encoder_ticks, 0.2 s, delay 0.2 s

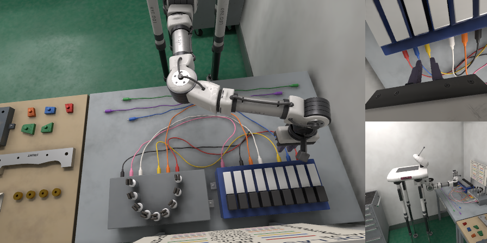R joints -1 87 -83 82 78 -94 73, 715 394 91, 14 2 -99, 14 -99 0, 22. Torso joints 608. Base. Camera 945 106 824, -38 -10 -92, -10 99 -6
2040,3040,1102,2978,2939,978,2882,22,608,0,0,2048

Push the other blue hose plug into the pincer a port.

2230,3040,1105,3196,2965,938,3067,22,605,0,0,2048
